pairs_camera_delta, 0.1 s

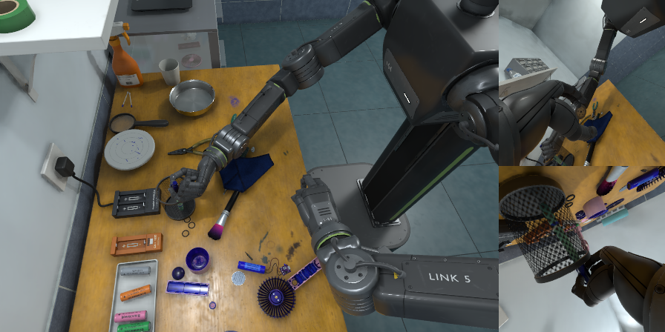R -185 49 658, -91 10 -41, 23 93 -29, 0, tips 18 34 88, 17 44 93, 5 37 53, -9 36 47, -18 35 43. L 120 68 572, -11 5 99, 17 99 -3, 44, tips 13 -11 104, 20 -68 105, 6 -68 105, -9 -34 55, -18 -33 50. Camera 721, 1 -54 -84

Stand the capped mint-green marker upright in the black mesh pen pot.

R: position x=+1 y=-4 z=+4 rotation rx=+0.0 ry=-0.1 rz=+0.0 thumb thumb_x=+0 thumb_y=+7 thumb_z=-3 index index_x=+2 index_y=-9 index_z=-7 middle middle_x=+0 middle_y=+0 middle_z=+0 ring ring_x=+0 ring_y=+0 ring_z=+0 little little_x=+0 little_y=+0 little_z=+0 | L: position x=+0 y=+0 z=+0 thumb thumb_x=+0 thumb_y=+1 thumb_z=+0 index index_x=+0 index_y=-1 index_z=-1 middle middle_x=+0 middle_y=-1 middle_z=+0 ring ring_x=+0 ring_y=+0 ring_z=-1 little little_x=+1 little_y=+0 little_z=-1
